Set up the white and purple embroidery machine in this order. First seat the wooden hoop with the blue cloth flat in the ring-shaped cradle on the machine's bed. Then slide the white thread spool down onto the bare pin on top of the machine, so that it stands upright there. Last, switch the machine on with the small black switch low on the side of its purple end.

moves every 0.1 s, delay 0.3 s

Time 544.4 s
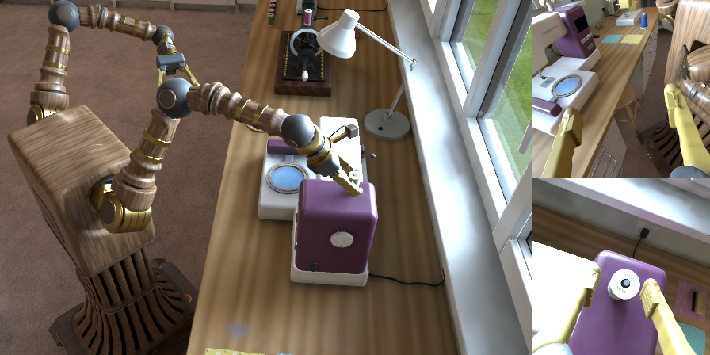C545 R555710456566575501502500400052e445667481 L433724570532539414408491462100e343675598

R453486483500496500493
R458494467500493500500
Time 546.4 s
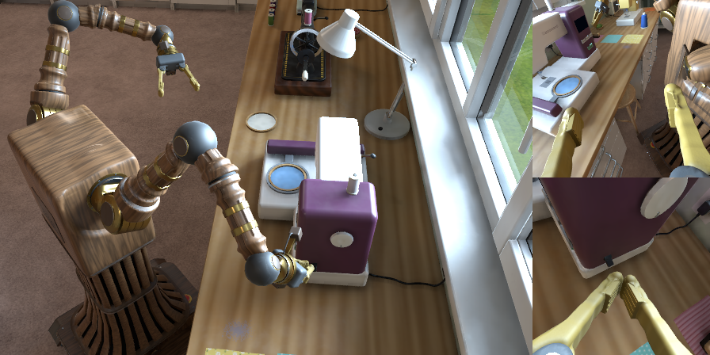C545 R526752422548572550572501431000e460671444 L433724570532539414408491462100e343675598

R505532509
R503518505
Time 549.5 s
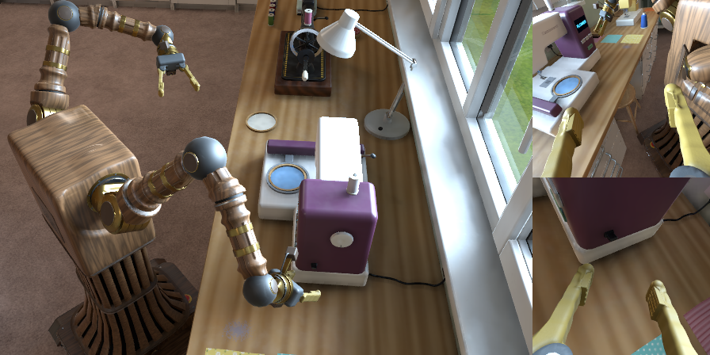C545 R523760417549573548570500429069e463674439 L433724570532539414408491462100e344675598

R496492494500503500500
hold
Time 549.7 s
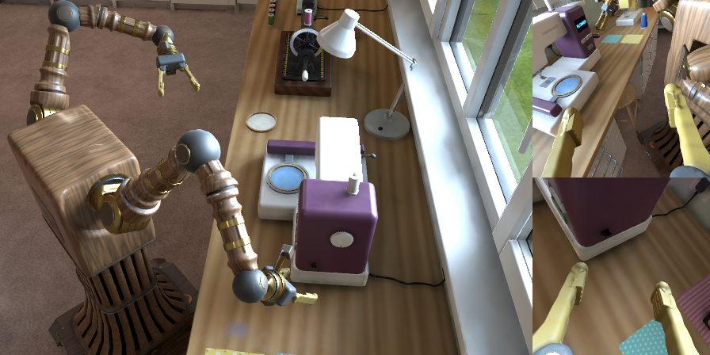C545 R520754413551574544565501424080e460671441 L433724570532539414408491462100e344675598

hold
hold
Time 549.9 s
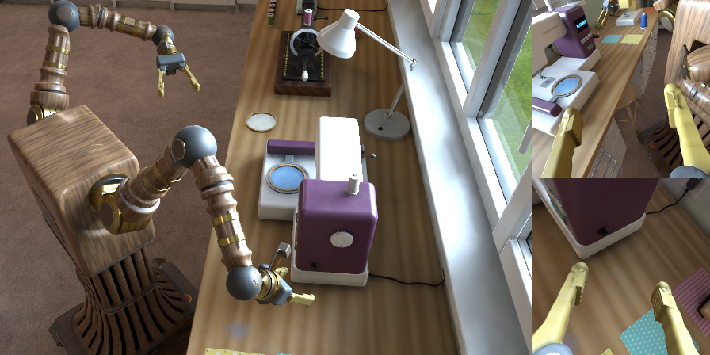C545 R519751410553574542561500421080e459670442 L433724570532539414408491462100e343675598

hold
hold
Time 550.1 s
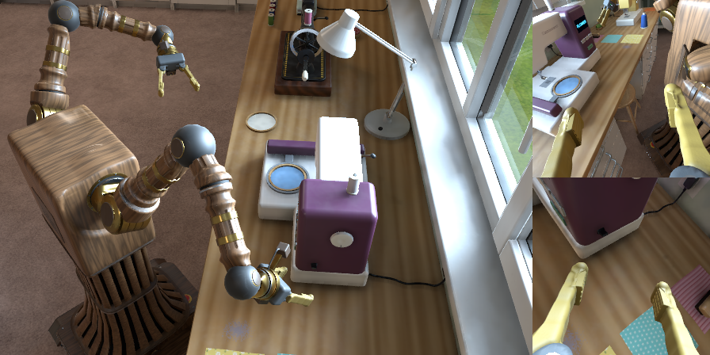C545 R518750410553574541561501420080e458670442 L433724570532539414408491462100e343675598

hold
hold
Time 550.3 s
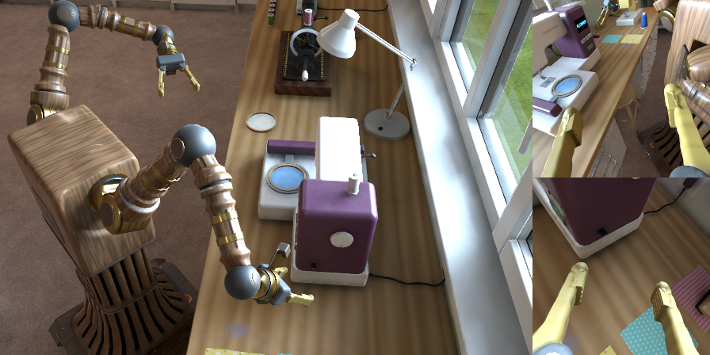C545 R518750410553574541560501420080e458670442 L433724570532539414408491462100e343675598

hold
hold
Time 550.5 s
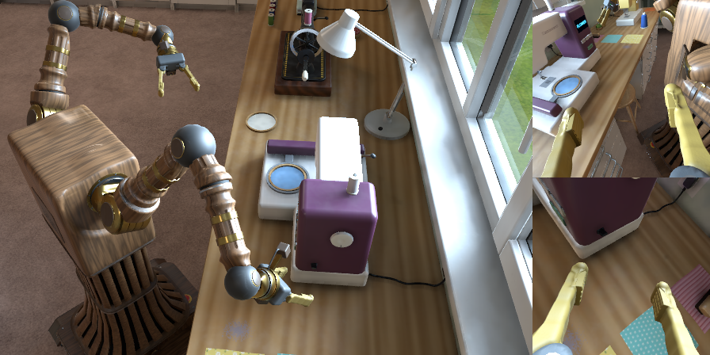C545 R518750410553574541560501420080e458670442 L433724570532539414408491462100e343675598

hold
hold
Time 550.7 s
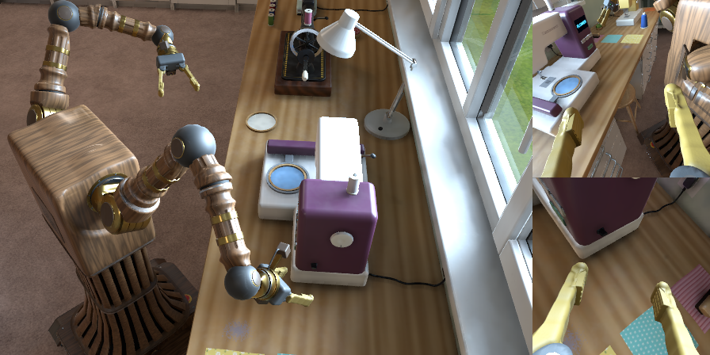C545 R518750410553574541560501420080e458670442 L433724570532539414408491462100e343675598

hold
hold
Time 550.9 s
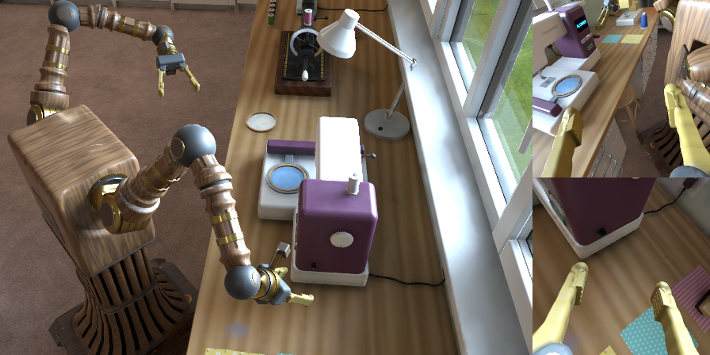C545 R518750410553574541560501420080e458670442 L433724570532539414408491462100e343675598

done
